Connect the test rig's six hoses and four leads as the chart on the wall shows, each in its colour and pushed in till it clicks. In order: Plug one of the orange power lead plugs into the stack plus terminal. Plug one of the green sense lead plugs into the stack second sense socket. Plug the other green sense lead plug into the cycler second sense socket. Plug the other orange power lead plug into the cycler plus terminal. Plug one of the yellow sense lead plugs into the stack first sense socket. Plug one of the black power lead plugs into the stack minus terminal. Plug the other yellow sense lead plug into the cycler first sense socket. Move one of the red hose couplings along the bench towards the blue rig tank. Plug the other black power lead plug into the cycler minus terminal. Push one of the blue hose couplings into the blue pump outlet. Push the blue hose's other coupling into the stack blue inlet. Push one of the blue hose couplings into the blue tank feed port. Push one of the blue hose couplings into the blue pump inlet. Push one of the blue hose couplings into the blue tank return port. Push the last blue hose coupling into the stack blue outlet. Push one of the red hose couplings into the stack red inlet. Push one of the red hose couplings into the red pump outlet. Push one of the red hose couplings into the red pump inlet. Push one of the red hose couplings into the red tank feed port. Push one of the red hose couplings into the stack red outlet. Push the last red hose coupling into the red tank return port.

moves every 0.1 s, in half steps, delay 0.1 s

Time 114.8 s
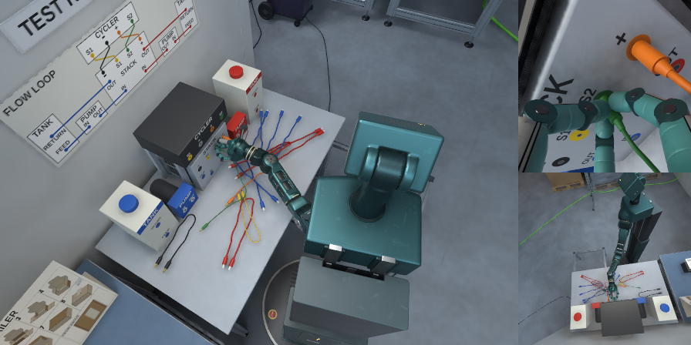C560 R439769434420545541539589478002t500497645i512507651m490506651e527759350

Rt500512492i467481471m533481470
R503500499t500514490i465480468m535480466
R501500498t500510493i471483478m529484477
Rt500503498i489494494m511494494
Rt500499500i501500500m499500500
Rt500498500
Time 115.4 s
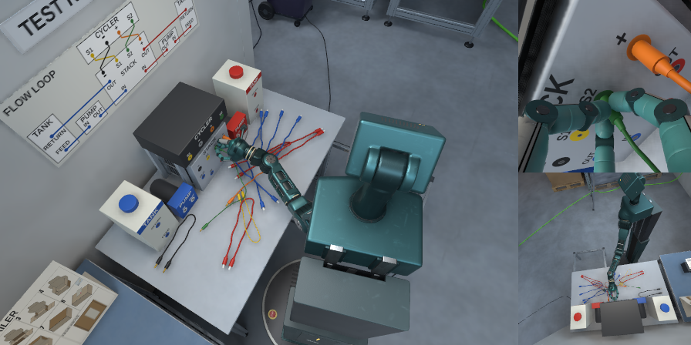C560 R439769434420545541539589478002t500497644i512507651m490506651e527759351

R500502500t500498500i501501499m499501499
Rt500497500i501501499m499501499
Rt500496501i503502500m497502500
Rt500496501m497502500
Rt500498500i502501500
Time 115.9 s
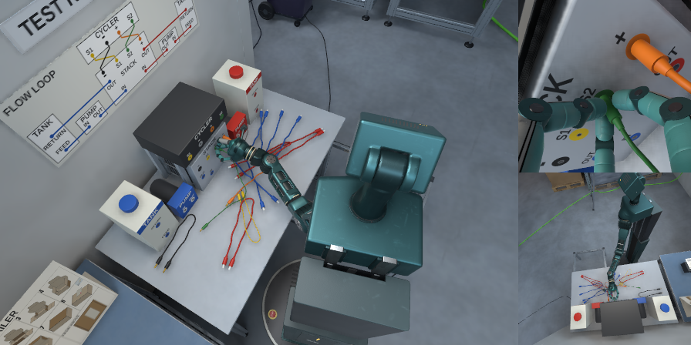C560 R439769434420545541539589478011t500492645i516509651m487508651e527759351

Rt500494504i502501501m496502501
R503496499t500491505m496502501
R516486491t500490505i502501501
R532476482t500493504
R546466474t500495502m499501500
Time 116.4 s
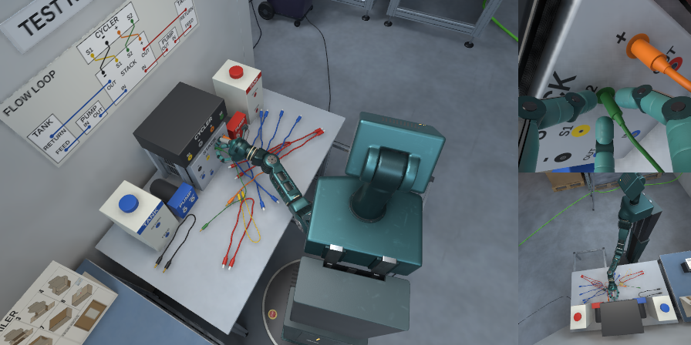C560 R442767433420545541539589478024t500482651i518510652m482510652e528760350

R549462471
R543466476
R533474480
R519486490
hold
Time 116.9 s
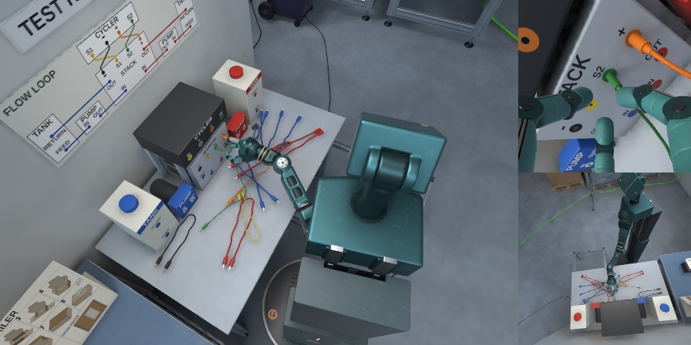C560 R452759427420545541539589478027t500478652i519511652m481511652e534763342

hold
hold
R500492477499488491500
R500486449497474480500t500501500i499500500m501500500
R497484427498464470500t500503499i496498499m504498499
R492486414499456461500t500501500i499500500m501500500
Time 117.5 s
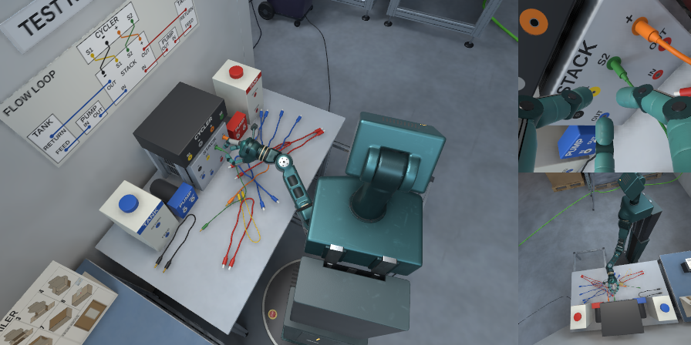C560 R452758422420550534547586481027t500478652i519511652m481511652e534763342

R482494410501452458500t500504499i495497498m505497498
R475502412501450458500t500499501i501501501m499501501
R467508415503448458500
R463512416505448459500
R457516416506450460500
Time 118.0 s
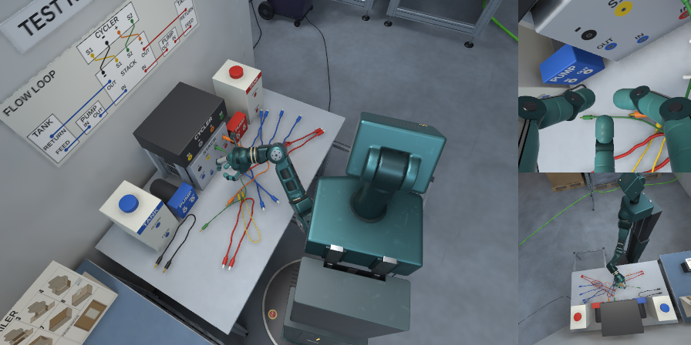C560 R448758398436577504577564509023t500480652i517510652m483510652e528760350

R454520417509450459500
R449526419511448459500
R446532422510448461500
R438538426511452464500
R437544434513454466500
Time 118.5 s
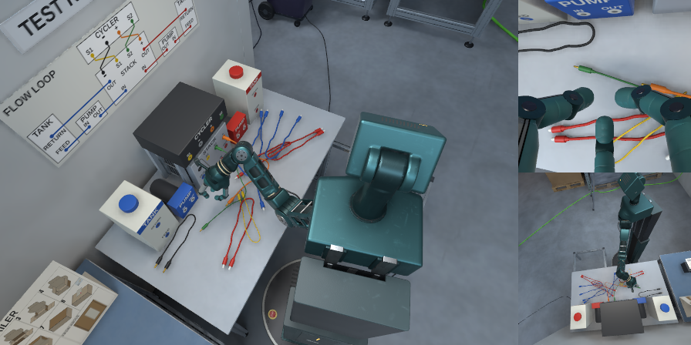C560 R437765376471595490581531550025t500479653i518510652m482510652e509751354

R447540446512462474500
R460530464509474482500
R479514482505488491500
hold
R502500501499500502500
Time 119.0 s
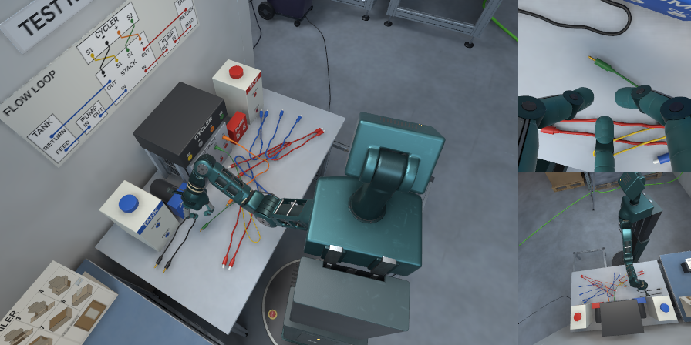C560 R425774364495600493567508574025t500479653i518510652m482510652e493742350

hold
hold
R498510499e500510500
R498526499e500526500
R500542500e500540500
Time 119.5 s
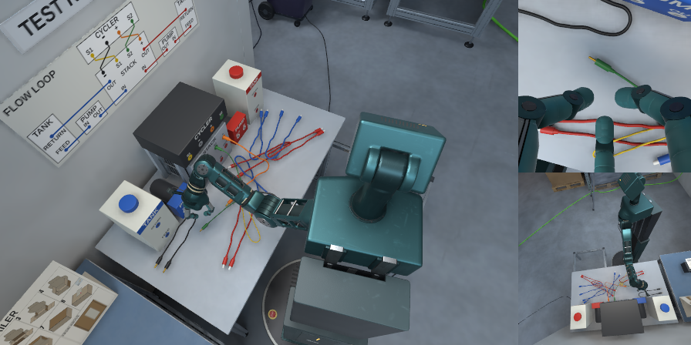C560 R425774364494600493567509574025t500479653i518510652m482510652e494743350

R502550501e503546499
R502550501e503546499
R500540500e500542500
R500526500e497534501
hold
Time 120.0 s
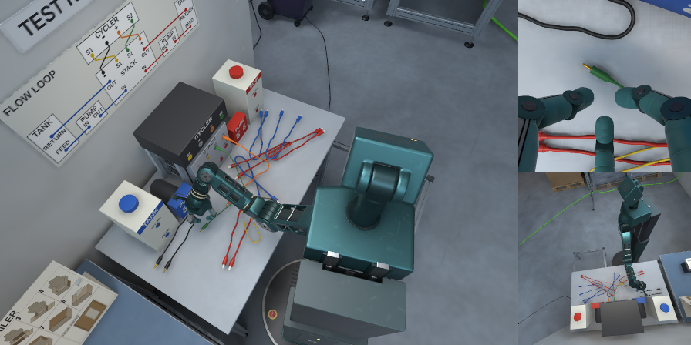C560 R426786364494600493567509574025t500479653i518510652m482510652e494754350

hold
hold
hold
hold
R496516494
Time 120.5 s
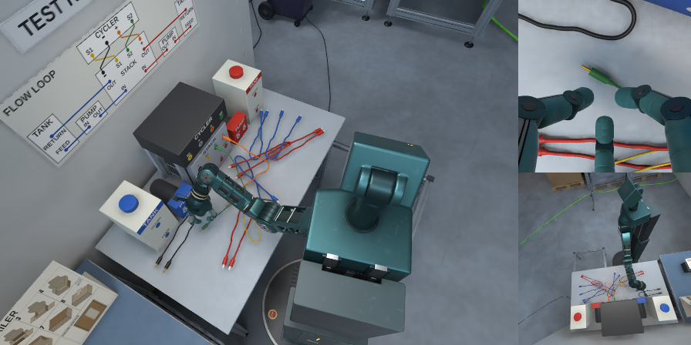C560 R426788364494600493567509574025t500479653i518510652m482510652e494756350

R493532491
R490544486
R490548488
R493548491
R496542494
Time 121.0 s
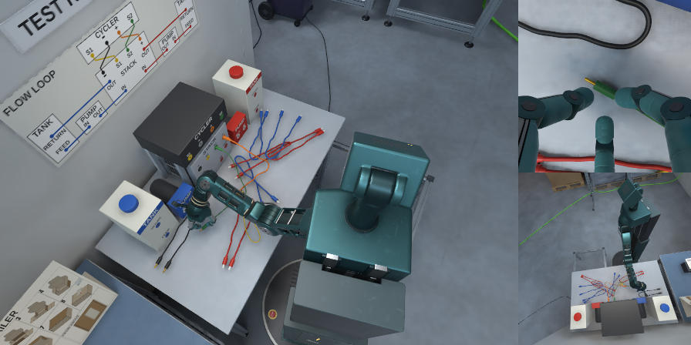C560 R423797362494600493567509574025t500479653i518510652m482510652e494758348

R499534497
R500528500
R502516501
R502506501t500501500i498499500m502499500
Ri496498500m504498500
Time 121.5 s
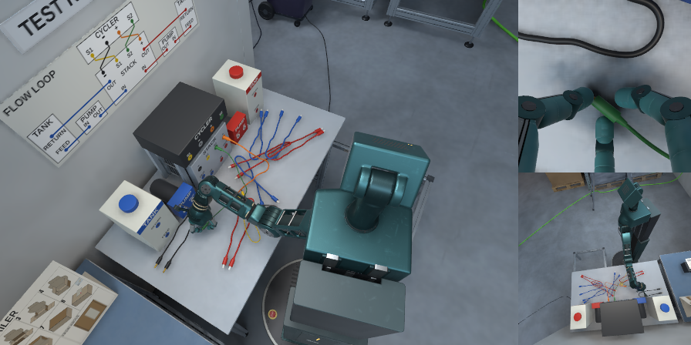C560 R423804361494600493567509574025t500479653i517510652m482510652e495759347

R500504500497500501500m504498500
R500504500497500503500i496497500m504498500
R502504501497500503500i496498500m504498500
Rt500502499i499499499m501499499
Rt500505498i495497497m505497497
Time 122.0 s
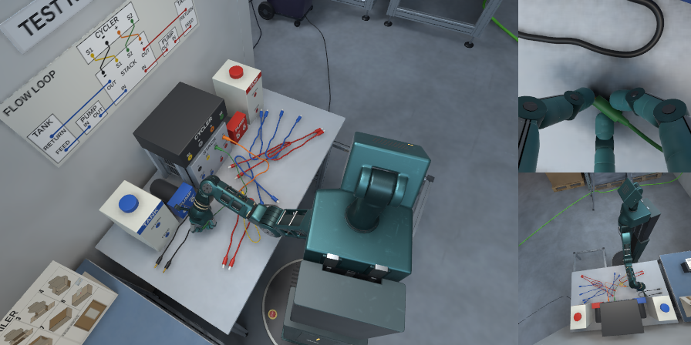C560 R423804361492599491567512574017t500480653i513507653m487508653e496759348

Rt500507497i493496496m507496496
R500504500497500501500
R502502501490500511500
R505502504482500521500t500503499m507496497
R507502505472500530500m506497497
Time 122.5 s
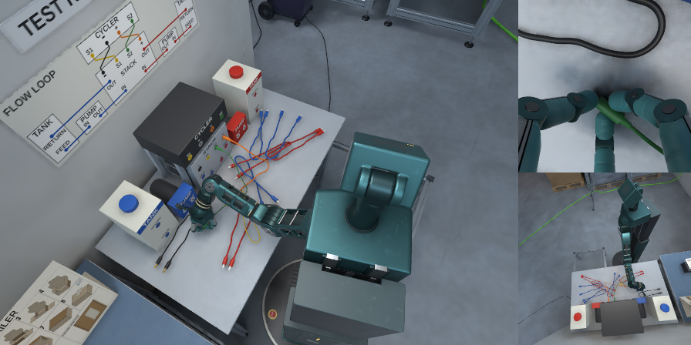C560 R423804361487598487566519573013t500484651i512507651m488507651e497760348

R506502507463500535500m506497497
R506502507459500536500m506497497
R506502507457500535500i494497497m506497497
R504504506459498536500i493497497m506497497
R504504506461498537500i493497497m507497497
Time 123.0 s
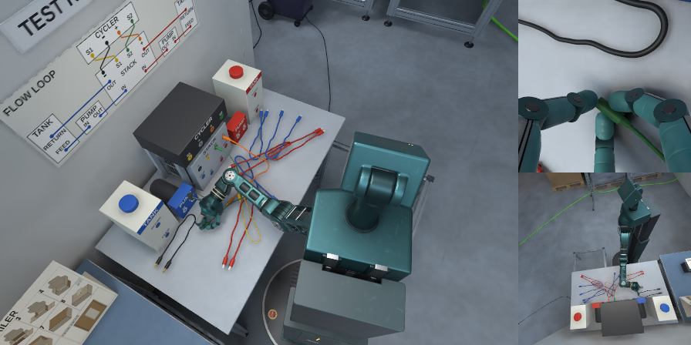C560 R424804362459580456554560560013t500484651i512507651m488507651e506763354

R504502506465500530500i493497497m507498497
R502502505473502520500i493497497m507498497
R500500504485500512500i492497496m507498497
R499500502i493498497m508498497
R500500500500500500500i492497496m508498496
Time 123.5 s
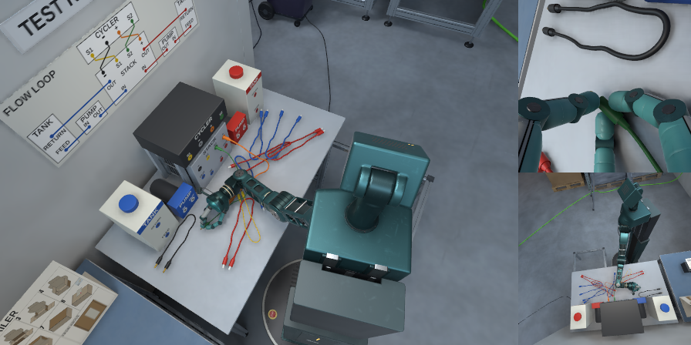C560 R424804363446558440539581543011t500486650i512507651m488507651e505758361

Rt500501500i494497497m506496497
hold
hold
hold
hold
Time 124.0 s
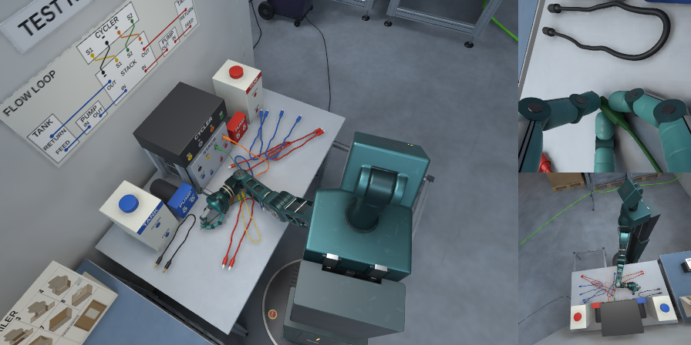C560 R424804363446559440540581543011t500486650i512507651m488507651e505758361

hold
hold
hold
hold
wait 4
R500478500t500503498i491495495m509495495
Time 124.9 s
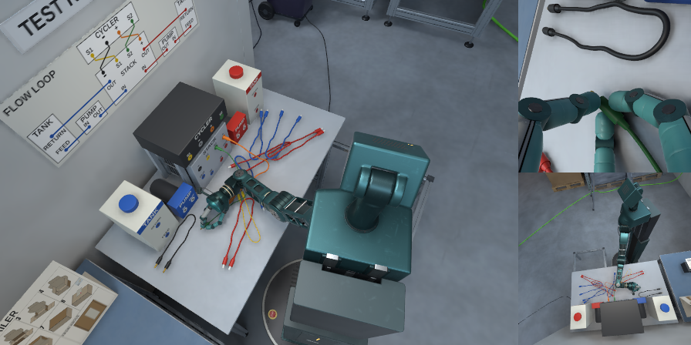C560 R424804363446559440540581543011t500486650i512507652m488507651e505758361

R501452503t500509495i483491489m517490489
R508430507503504499500t500514492i477487483m524487483
R520420516504508495500i476487483
R537416533507512488500t500508496i476487483m524487483
R550416550511518483500i476487483
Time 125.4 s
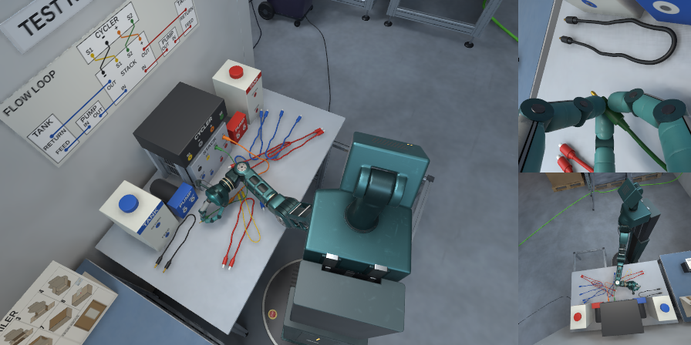C560 R427789365445562444544578544006t500492648i511506651m489506651e510764357

R555418563511524481500i476487483m524487483
R556422568510528480500i476487483m524487483
R552426573507530481500i476487483m525487483
R549428576509534482500t500507496i475488482m525488482
R547430581508538484500i475488482m525488482
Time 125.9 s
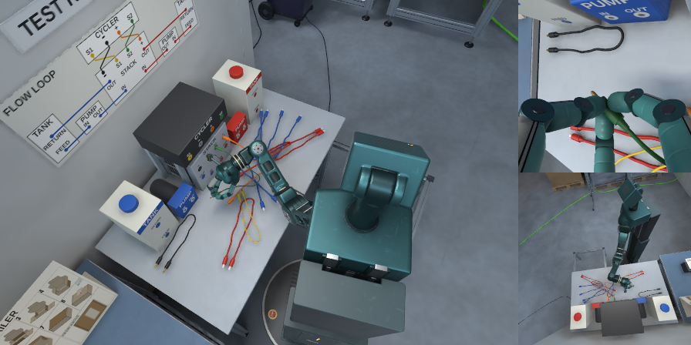C560 R441768383446576463566565537006t500492648i511506651m489506651e517765361

R546434583507540486500i475488482m525488482
R545436585506542489500i475488482m525488482
R545438587505546491500i475488482m525488482
R542440588504548495500i475488482m525488482
R539440591505550498500i475489482m526489482
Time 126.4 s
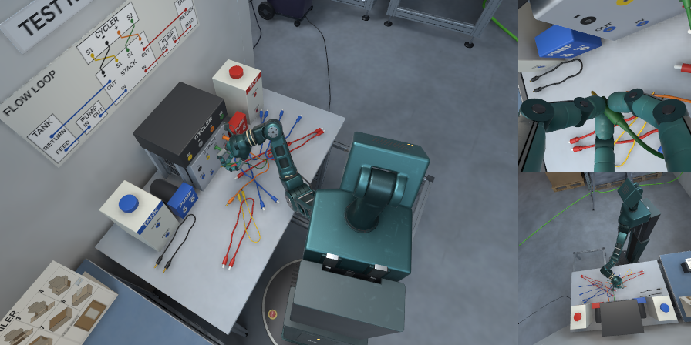C560 R453751407445583489582556511006t500492648i511506651m489506651e520759371

R538444593506550502500i474489482m526489482
R534450594506550507500t500506497i474489482m526489482
R527458593505550510500i474489482m526489482
R518468594506548513500i474489482m526489482
R501486588506540513500i474489482m526489482
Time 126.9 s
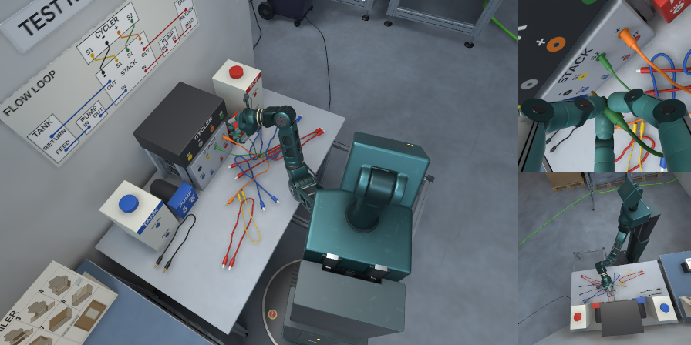C560 R461738432443580517576560476006t500492648i511506651m489506651e523754378

R486502578507532511500i474490482m527490482
R473516556504520506500i474490482m527490482
R469522533503510503500i473490482m527490481
R478516513i473490481m527490481
Rt500505497i473490481m527490481
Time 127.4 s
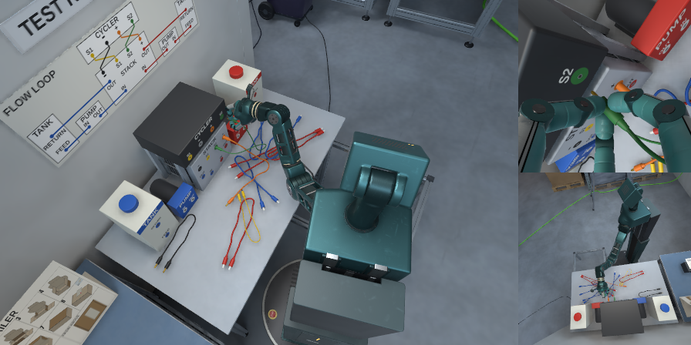C560 R457740448442575531566566463006t500492648i511506651m489506651e521752379

Ri473490481m527490481
Ri473490481m527490481
Rt500505498i473490481m528490481
R497500501i472490481m528490481
R489500507498500499500t500504498i472490481m528490481
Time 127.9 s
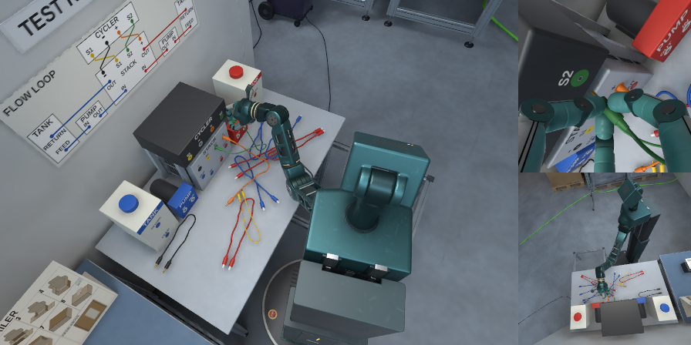C560 R456740448442575532566566464006t500492648i511506651m489506651e521753378

R481500510496498499500i472490481m528490481
R481500512i472490481m528490481
R484500509i473490481m528491481
R486498508i472491481m528491480
R489500507t500503498i472491480m528491480
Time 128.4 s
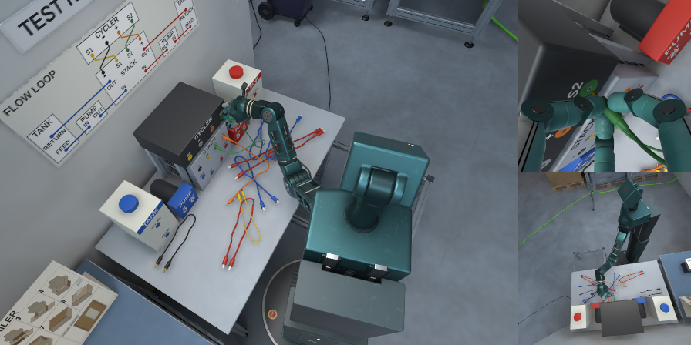C560 R452740451442576530567565463006t500492648i511506651m489506651e518750380

R492500505i472491480m528491480
R492500505t500503499i473491481m527491481
Ri473491482m527492481
Ri473492482m527492481
Ri473492482m527492481
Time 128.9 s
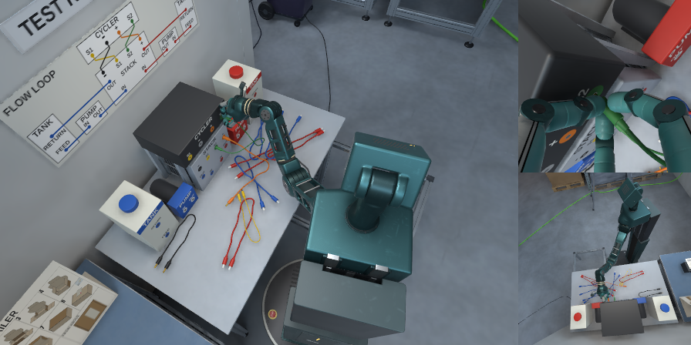C560 R451740452442576530566565463006t500492648i511506650m489506650e517748381

Rt500502499i472491481m528492481
R497500503502500501500i472491481m528492481
R497500501509500510500i473492481m528492481
R498502499516500519500i473492481m528492481
R500502500519500528500i473492481m528492481
R501500498522500534500t500501500i473492482m528492482
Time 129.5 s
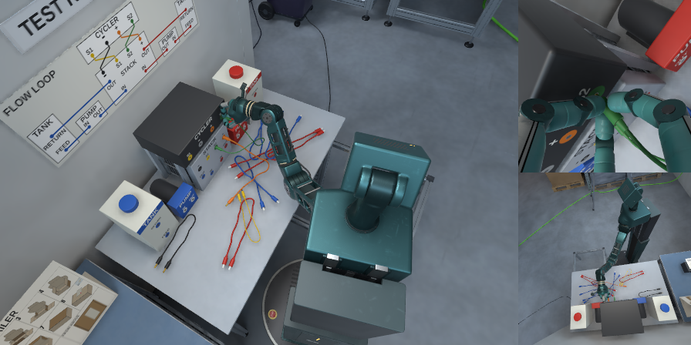C560 R450740452438571534562571467006t500492648i511506650m489506650e519752378

R501500498521500536500i473492482m528492481
R501500498518500537500t500509494i478487485m522487485
R502500501513500533500
R501498503510500529500t500507495m522487484
R494498504t500504498i477487483m524487483
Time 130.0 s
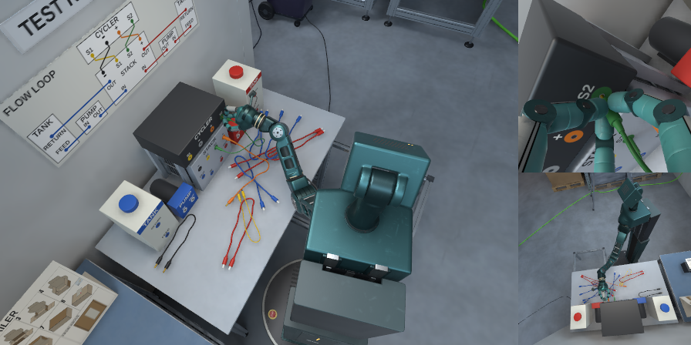C560 R451740451421544543539590479003t500495646i511506650m489506651e525762369

R489498507t500503499i476487483
R484496509501500503500t500502499i476487483m524487483
R484496509i476487483m524487483
R479496511i476487483m524487483
R476498512i476487483m524488484
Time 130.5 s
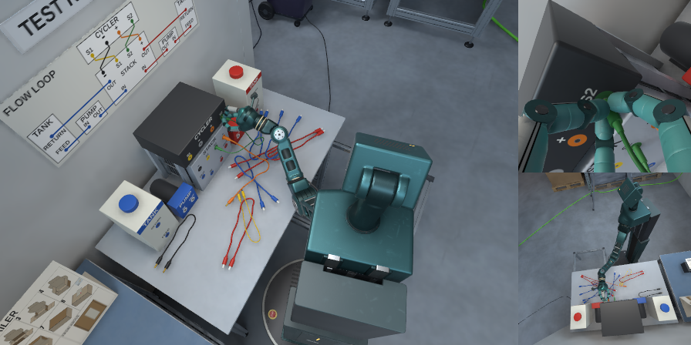C560 R450740452418537544532593481003t500496645i511506650m489506650e525763368

Rt500504498i478487485
Rm523487485
hold
R479500509
R481502510t500502499
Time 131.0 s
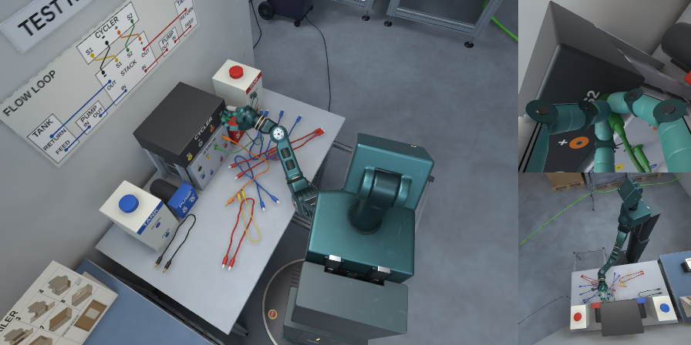C560 R449740452418537544532593481001t500498644i510506650m489506650e525762369

hold
Rt500503498i479488485m521488485
hold
Rt500503499
hold
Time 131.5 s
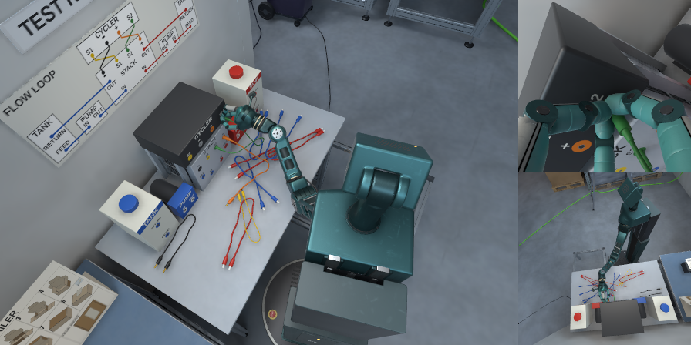C560 R448739453418536544531593482000t500498644i509505649m491505649e524762369

hold
Rt500502499i481489487m519489487
Rt500496503i488493494m512493494
Rt500490506i496498499m504498499
R492504504t500487507i501501502m499500502
R497502501m500500501
R497502501t500491504i502501501m499501501
Rt500489504i505503501m496502501
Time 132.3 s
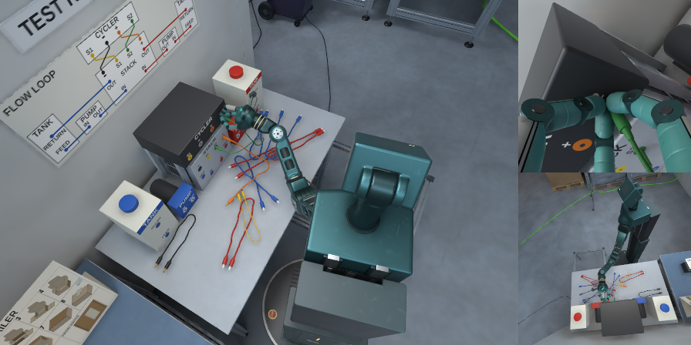C560 R448739453418536544531593482005t500491648i510506651m490506651e525762369

Rt500488504i508505501m493504501
Rt500488505m493504501
Rt500487506m494504501
Rt500485506m497502500
R498504499499500497500t500483506m499500500
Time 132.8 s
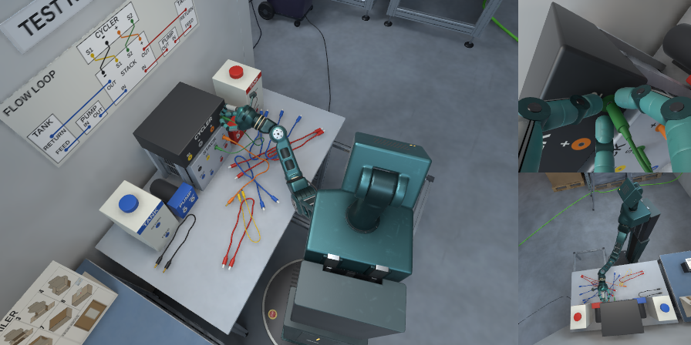C560 R449739453418536544531593482018t500489648i518510652m482510653e525762369

R503508497500500496500t500482507
R506510496500502496500t500482506
R506512496500502496500t500484506
R503508497
hold
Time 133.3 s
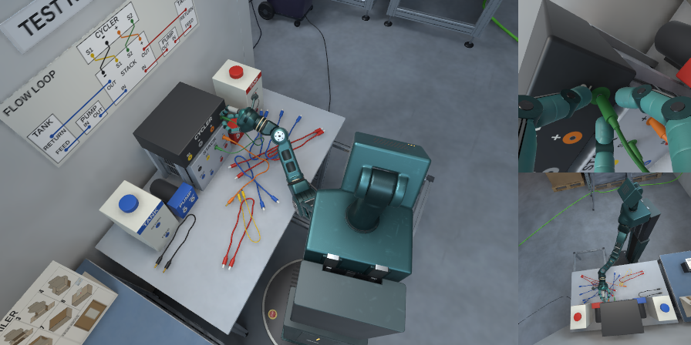C560 R451741451420539545534592481027t500476653i518510652m482510652e526764367

R497500501
Rt500494502
hold
R496498500t500496501
R498496499t500497501
Rt500498501
hold
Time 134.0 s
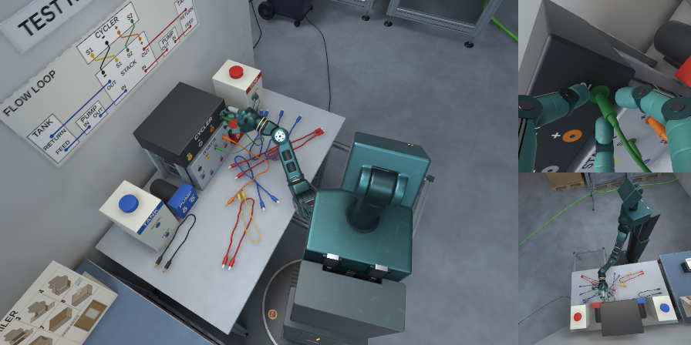C560 R451741451420539545534592481028t500474654i518510652m482510652e526764367

Rt500503500i499500500m501499500
Rt500509499i496498500m504498500
Rt500510498
Rt500509498i496498500m504498500
R500500500t500507499i496498500m504497500
Rt500505500i496498500m504497500
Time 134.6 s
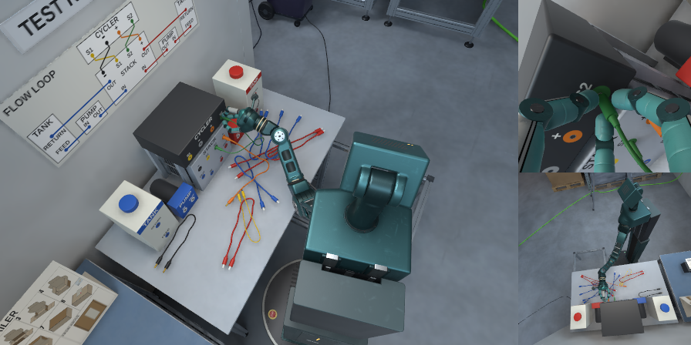C560 R451741451420539545534592481015t500486652i514508652m486508653e526764367

Rt500505500i496498500m505497500
Rt500503500i500500499m501500500
Rt500506496i491495495m509495494
Rt500514492i481489488m519489487
Rt500520487i474485481m527485480
hold
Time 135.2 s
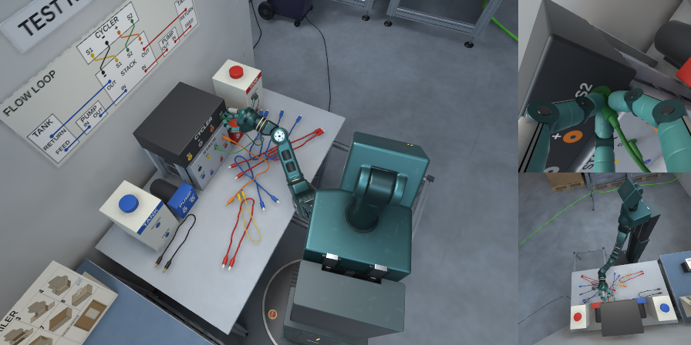C560 R451741451420539545534592481007t500491652i511506652m489506652e526764367

hold
R495500502t500520487i472484479m529483477
R490500505t500523485i469483475m532482473
R486500508t500523484i469482474m533481472
R481500512
R476502512t500522485i468482474
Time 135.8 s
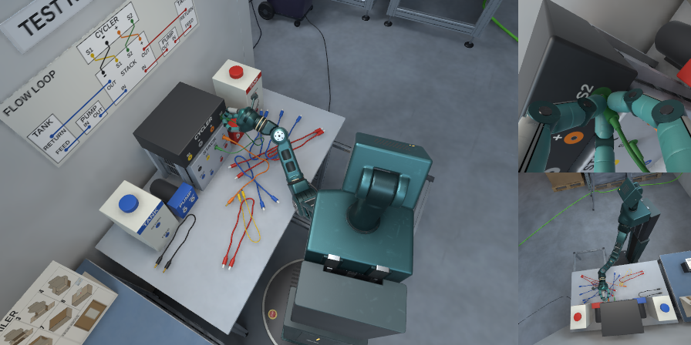C560 R451741451420539545534592481005t500493650i511506651m489506652e525763368

R474504514501500498500
R478506509t500515490i467482473m532482474
R483510504t500513490i470483475m531482474
R483508506
R483506506
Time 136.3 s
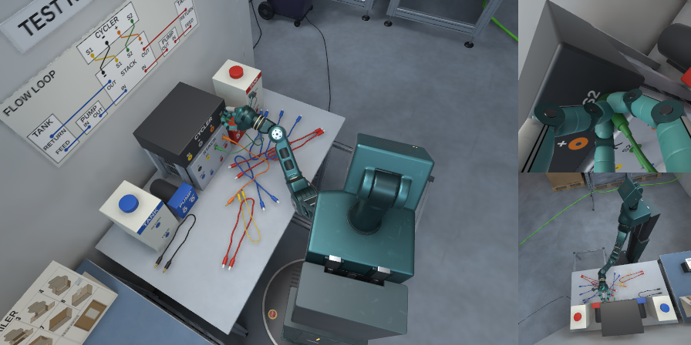C560 R449740452420539545534592481000t500501646i510506651m490506651e524762369

R486506510
R487506512
R487508512
R487512512
R487514512
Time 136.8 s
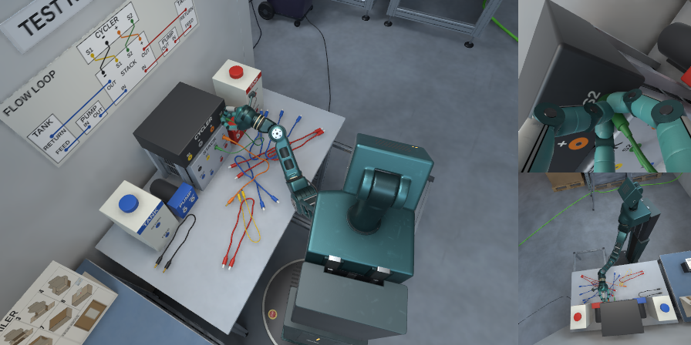C560 R449740452420540544535592481000t500501646i510506651m490506651e524762369

R486516510
R485516507
R483516506
R483514506
R484512509
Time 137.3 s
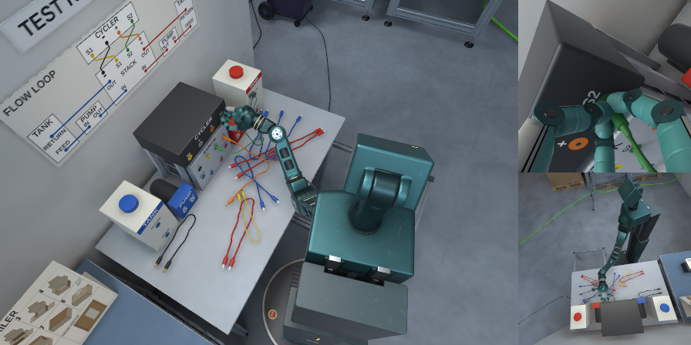C560 R449740452420539545534592481000t500501646i510506651m490506651e524762369

hold
hold
R490506505
R495502502t500510493i476486482m525486482
R496500500t500503498i491495495m509495495
Rt500499500i501500500m499500500
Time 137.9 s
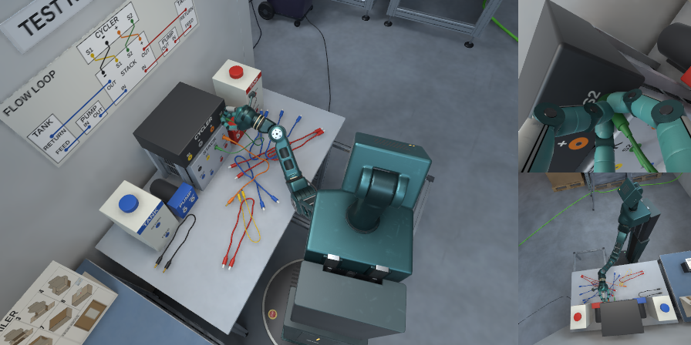C560 R449739452420540545535592481000t500501646i510506651m490506651e524762369

hold
R495504502t500498500i501501500m499501500
Rt500497500i501501500m498501500
Rt500491502i505503500m495503500
Rt500486504i507504500m493504500
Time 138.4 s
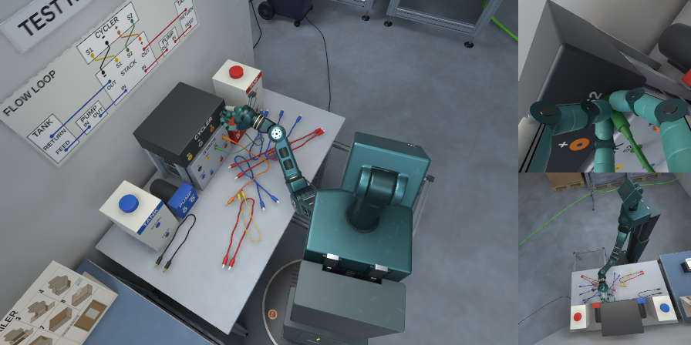C560 R448739453420539545535592481005t500498646i513507651m487507652e524762369

Rt500486505i508505501m493504501
Rt500488505i503502501m498501501
R500498500t500486506i500500501
R506506496t500485506
R511514493t500485506
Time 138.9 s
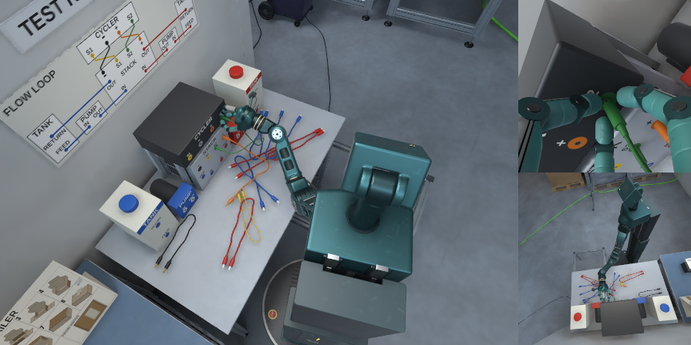C560 R449740452420540545535592481021t500487649i519511652m482511652e524762369

R508512496t500486505
Rt500490503
R499500502
hold
R497498501t500495502
R500494500
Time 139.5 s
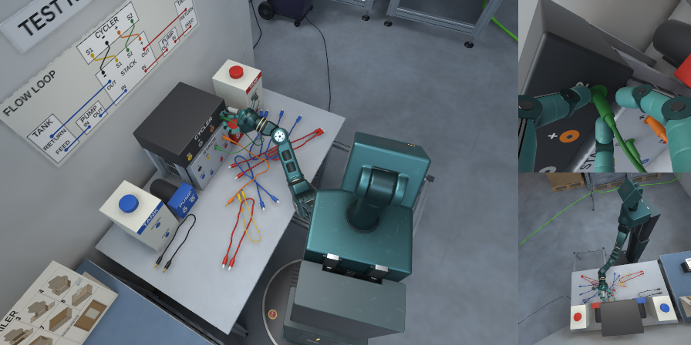C560 R451742451420540545535592481027t500476653i518511652m482510652e526764367

R500492500t500496502
R500494500t500498501
R500496500499500502500
Rt500499500
Rt500501500
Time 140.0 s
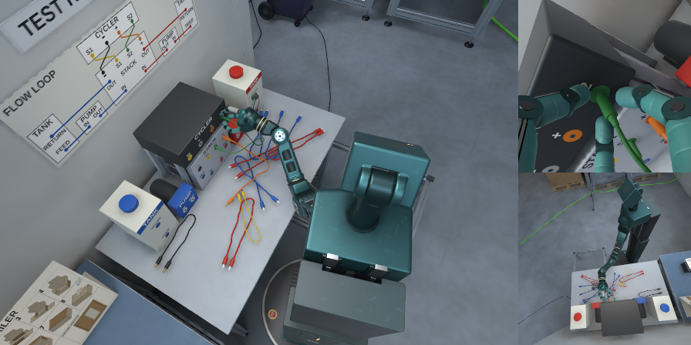C560 R451741451419539545534592481028t500475654i518511652m482510652e526764367

Rt500505499i498499500m502499500
Rt500508499i496498500m504498500
Rt500508499i496498500m504497500
Rt500507499i496497500m504497500
Rt500506499i496497500m505497500
Rt500506500i496497500m505497500
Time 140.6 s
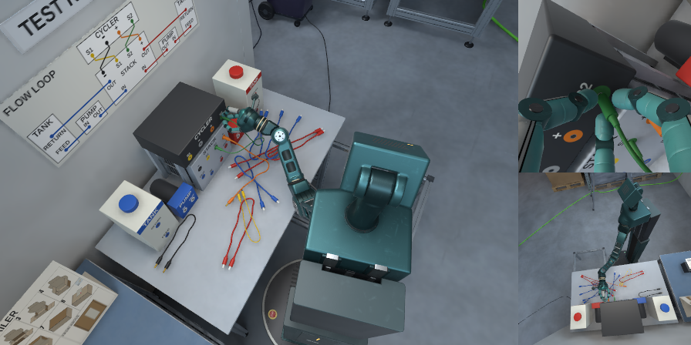C560 R451741451419539545534592481016t500484653i515508653m486508653e526764367

Rt500505500i495497500m501500500
Rt500505500i500500499m500500499
Rt500503498i494497497m507496497
Rt500510494i485491491m518490490
Rt500516490i477487485m525486484
Rt500517489i475486483m525485482
